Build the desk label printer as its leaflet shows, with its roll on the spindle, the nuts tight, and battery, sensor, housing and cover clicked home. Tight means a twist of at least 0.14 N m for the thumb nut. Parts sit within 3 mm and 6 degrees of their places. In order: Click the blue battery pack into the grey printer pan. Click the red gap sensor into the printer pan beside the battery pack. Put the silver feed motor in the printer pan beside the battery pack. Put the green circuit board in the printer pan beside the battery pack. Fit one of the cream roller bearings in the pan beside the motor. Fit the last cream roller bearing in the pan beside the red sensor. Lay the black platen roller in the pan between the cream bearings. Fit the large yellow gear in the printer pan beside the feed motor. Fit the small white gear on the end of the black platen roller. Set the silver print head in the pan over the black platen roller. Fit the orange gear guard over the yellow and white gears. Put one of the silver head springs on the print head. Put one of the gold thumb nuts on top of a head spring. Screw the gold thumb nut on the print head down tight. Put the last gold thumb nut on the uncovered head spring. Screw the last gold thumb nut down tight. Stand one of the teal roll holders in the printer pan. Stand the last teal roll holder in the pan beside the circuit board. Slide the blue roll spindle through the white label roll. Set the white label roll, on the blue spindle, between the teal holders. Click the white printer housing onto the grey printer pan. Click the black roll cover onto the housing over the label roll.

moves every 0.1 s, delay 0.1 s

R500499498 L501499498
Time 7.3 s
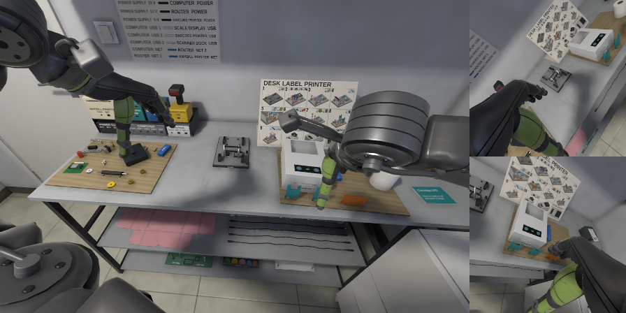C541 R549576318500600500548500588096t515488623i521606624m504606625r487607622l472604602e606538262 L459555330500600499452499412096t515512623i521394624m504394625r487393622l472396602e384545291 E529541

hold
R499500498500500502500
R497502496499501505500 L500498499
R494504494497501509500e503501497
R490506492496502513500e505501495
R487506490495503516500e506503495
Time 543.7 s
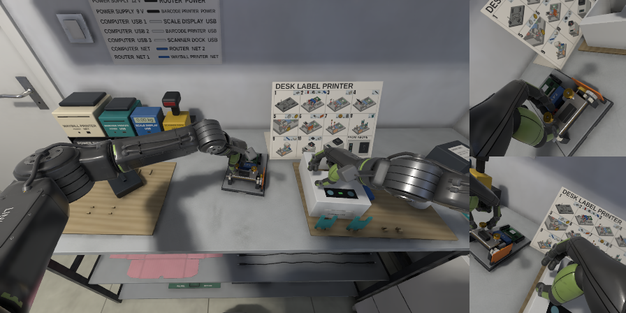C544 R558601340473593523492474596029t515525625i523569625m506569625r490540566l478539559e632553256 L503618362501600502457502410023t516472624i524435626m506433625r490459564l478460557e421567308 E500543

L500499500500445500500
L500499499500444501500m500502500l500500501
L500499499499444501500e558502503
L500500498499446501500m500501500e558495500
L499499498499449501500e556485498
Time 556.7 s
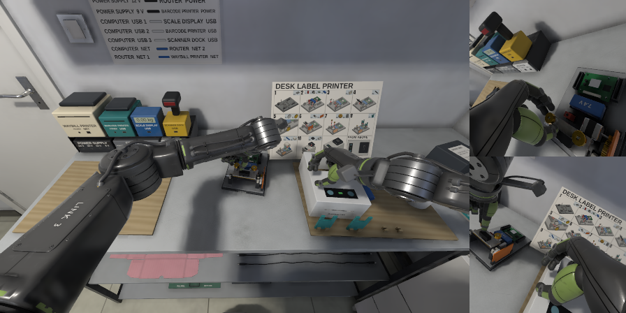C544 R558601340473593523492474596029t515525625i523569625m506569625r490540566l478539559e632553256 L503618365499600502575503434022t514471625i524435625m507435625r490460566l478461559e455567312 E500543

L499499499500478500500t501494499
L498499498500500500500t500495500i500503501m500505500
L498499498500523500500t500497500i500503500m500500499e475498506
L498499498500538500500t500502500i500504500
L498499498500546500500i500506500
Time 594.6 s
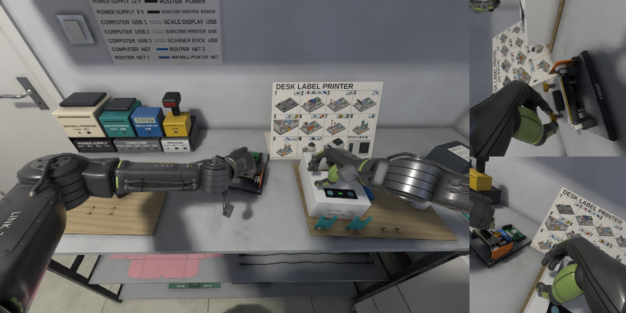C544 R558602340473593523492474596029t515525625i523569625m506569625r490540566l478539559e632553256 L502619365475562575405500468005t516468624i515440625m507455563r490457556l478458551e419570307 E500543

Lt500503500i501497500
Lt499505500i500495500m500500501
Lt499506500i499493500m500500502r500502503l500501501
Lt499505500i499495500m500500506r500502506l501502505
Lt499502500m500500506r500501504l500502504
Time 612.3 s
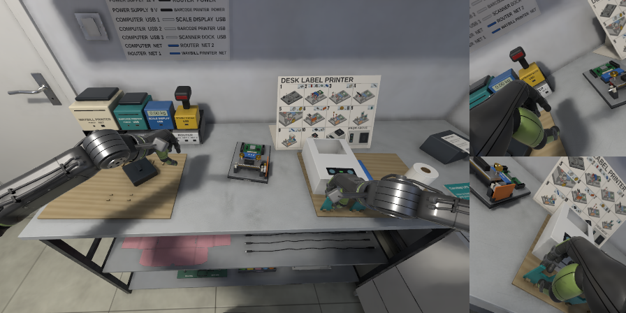C544 R575625334500600509503491600017t515531624i524563626m507563626r490540566l478539559e632557257 L456603359526594522491525404017t515476624i515431626m506456574r490459566l479461560e383578276 E500543

R499502499
hold
hold
R500499499t500505500i500494499m500494499
hold
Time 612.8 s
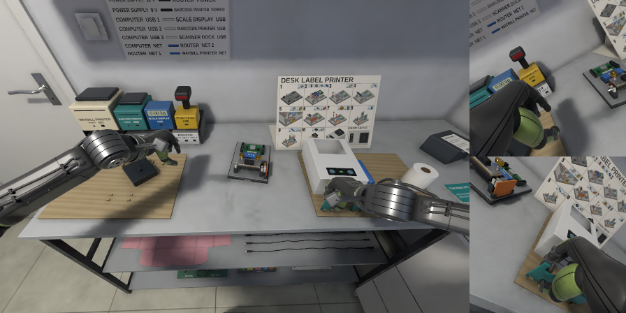C544 R575627334500600509503491600017t515531624i524563626m507563626r490540566l478539559e632558258 L456603359526594522491525404017t515476624i515431626m506456574r490459566l479461560e383578276 E500543

Ri500494500m500494500
Rt500504500i500496500m500495500
Rt500504500i500496500m500495500
Rt500504500i500495500m500495500
Rt500499500i500495500m499500500
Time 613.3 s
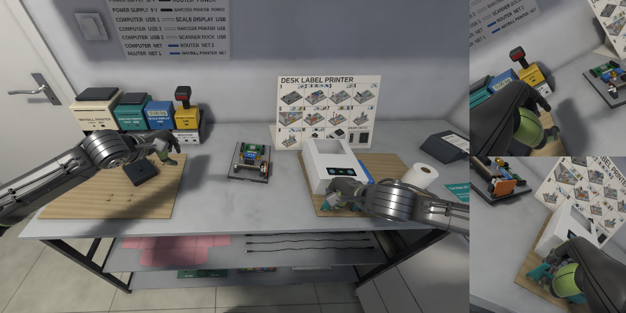C544 R575627334500600509503491600003t515537625i524555625m507555626r490540566l478539559e632558258 L456603359526594522491525404017t515476624i515431626m506456574r490459566l479461560e383578276 E500543

Rt501510496i499496498m499496497r500500499l501500499
Rt503522491i497493496m499491495r500500497l501500497
Rt504530486i496490494m499488493
Rt504527488i497488495r500500497
R499498499i498487494m499487493r500500497l501500498
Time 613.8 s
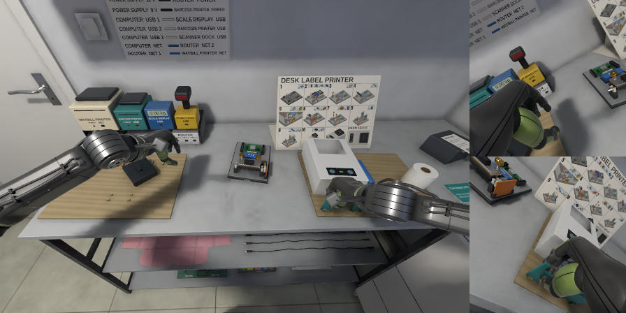C544 R575627334500600509503491600000t515540623i523554625m506554625r490540563l479539557e632558257 L456603359526594522491525404017t515476624i515431626m506456574r490459566l479461560e383578276 E500543

R499493499l501501498
R499487500501499500500i497487494r500500497l501501498
R498476504501496500500t503526488r500500497l500500498
R496465508501491499500
R494461513502487499500i496488495r500501497l500500498
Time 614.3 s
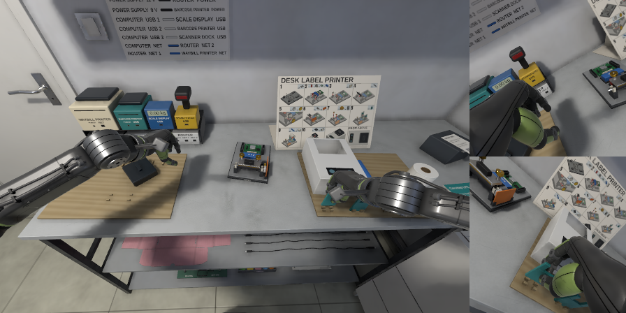C544 R575621335499600510500490600000t515539624i524553625m508554625r490540560l479540554e632556256 L456603359526594522491525404017t515476624i515431626m506456574r490459566l479461560e383578276 E500543

R492462518502484499500
R489468522502482499500
R488474525503481499500t503525488r500501499l500501499
R487481527504481499500e492489519
R487486528504481499500e490490523
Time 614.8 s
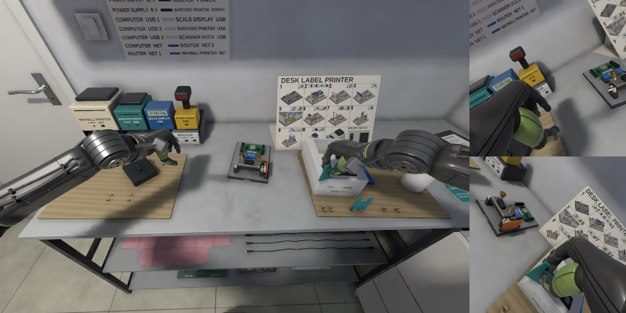C544 R570603346498599514470487594000t515539624i523554625m508553625r490541557l479540552e631552260 L456603359526594522491525404017t515476624i515431626m506456574r490459566l479461560e383578276 E500543

R486490529503481499500i498487494r499501499l500501499
R486495530503481500500
R486499531504482500500
R486503531504482500500
R487507529504481500500
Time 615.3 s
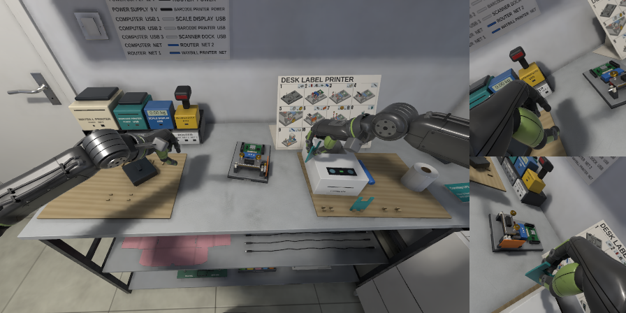C544 R561599365493598519436481575000t515539624i524553625m508554625r490542556l478542551e624549274 L456603359526594522491525404017t515476624i515431626m506456574r490459566l479461560e383577276 E500543

R487509528504481501500
R488512526503481501500
R489516524503481501500
R491519521504482501500
R493521517504483501500
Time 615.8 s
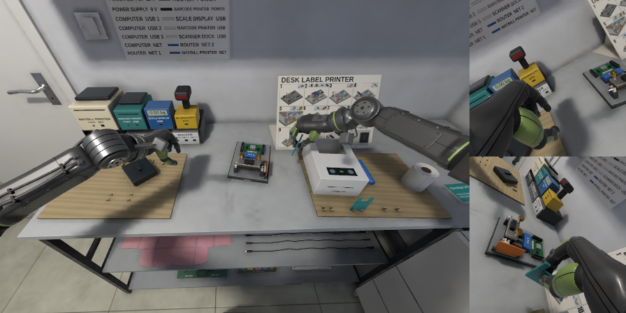C544 R554606380484597520415476546000t515539624i524553625m508554625r490542556l478542551e612559290 L456603358526594522491525404017t515476624i515431626m506456574r490459566l479461560e383577276 E500543

R495517511503487501500
R496512506502492500500
R499505502
R500500499501499500500
R501499499
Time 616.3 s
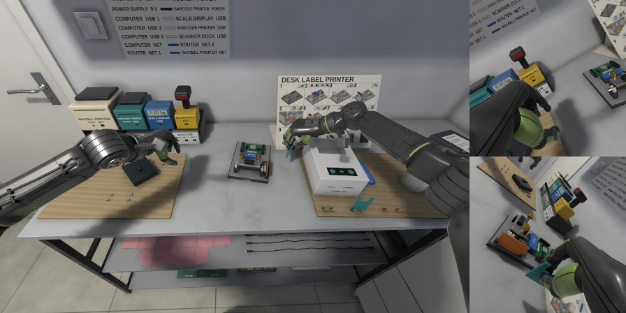C544 R552613385480596520408474530000t515539624i524553625m508554625r490542556l478542551e601567297 L456603358526594522491525404017t515476624i515431626m506456574r490459566l479461560e383577275 E500543

hold
B500500501
B504500511
Rt503525489i497489495m497486493r500501500 B510499527
R499500500499500500500 B516499544
B520499555
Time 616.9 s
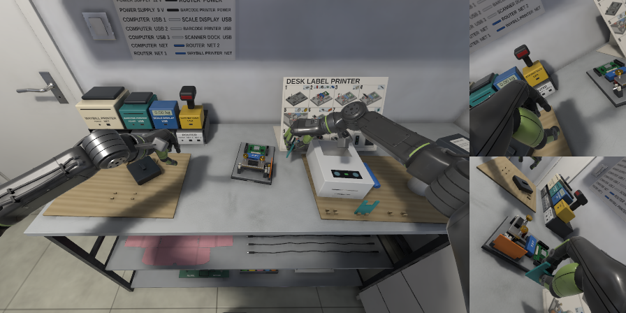C543 R552612386479595521408473530000t515539624i524553625m508554625r490542556l478542551e601567299 L456602359526594522491525404017t515476624i515431626m506456574r490459566l479461560e383578277 E500543

B522499559
R499498499 B521499555
B516500543
B509500526
hold
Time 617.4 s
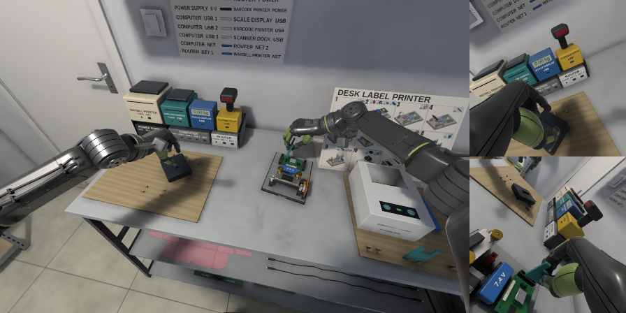C544 R552613385479596520408474530000t516539624i524553625m509553625r490543556l478542551e601567296 L456603358526594522491525404017t515476624i515431626m506456574r490459566l479461560e383577274 E500543

hold
hold
hold
Rm496486491
hold
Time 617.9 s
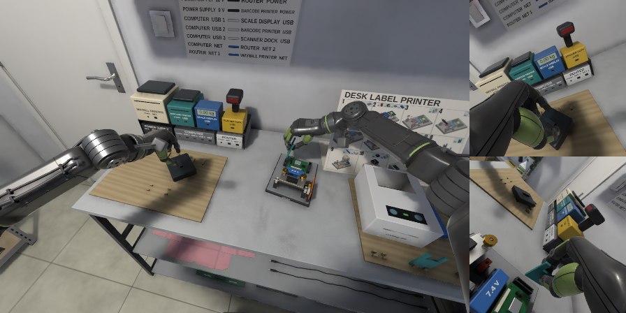C544 R552613385479596521408474530000t516539624i524553625m509553625r490543556l478542551e601567298 L456603358526594522491525404017t515476624i515431626m506456574r490459566l479461560e383577276 E500543

hold
Rm499488494
hold
hold
R500502499m497487492 L505496498500501500500
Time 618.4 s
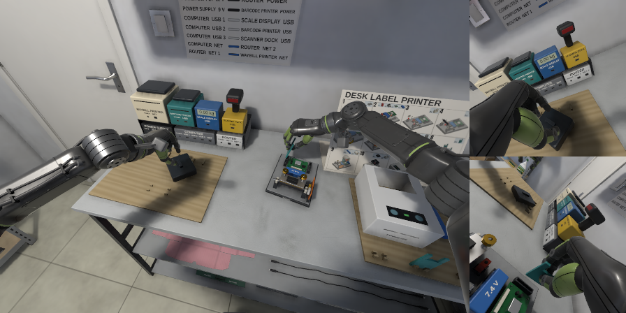C544 R552613385479596520408474530000t515539624i524554625m508553625r490543556l478542551e601567298 L456603358526594522491525404017t515476624i515431626m506456574r490459566l479461560e383577275 E500543

R500505499 L512493497500503500500
R500507498 L523490496500506500500
R500507498m501490495 L533490494500508500500
R500506499 L543494492500509500500
R500505499 L547498491501509500500
